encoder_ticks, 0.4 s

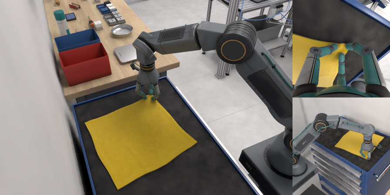R joints 49 39 72 -23 82 114, 441 -439 977, 0 0 -100, -99 12 0, 24, tips 0 -19 146, 19 11 146, -17 11 146. Torso joints 460. Camera 701 268 1680, -24 -69 -69, -92 38 -6
2606,2493,2864,1781,2980,3348,24,0,-19,146,19,11,146,-17,11,146,460

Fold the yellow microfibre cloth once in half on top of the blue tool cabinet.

2594,2490,2873,1784,2973,3362,13,0,-12,147,14,7,147,-12,7,146,459
